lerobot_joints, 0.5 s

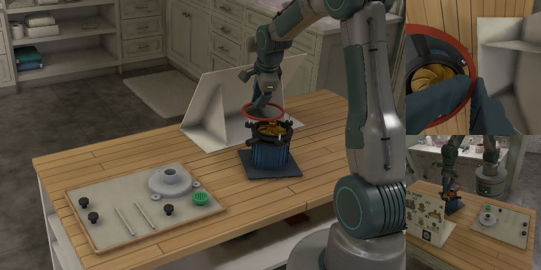R joints 6 19 107 -5 32 101, 618 -76 202, 37 -9 -92, 90 -22 38, 7. Torso joints 185. Camera -511 624 805, 80 -37 -48, -41 -91 2
{"j1.pos": 6.2, "j2.pos": 19.1, "j3.pos": 107.0, "j4.pos": -5.1, "j5.pos": 31.7, "j6.pos": 101.5, "grip.pos": 7, "t1.pos": 184.8}

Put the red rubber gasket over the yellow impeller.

{"j1.pos": 11.1, "j2.pos": 23.1, "j3.pos": 106.2, "j4.pos": -3.5, "j5.pos": 27.7, "j6.pos": 97.6, "grip.pos": 0, "t1.pos": 184.9}
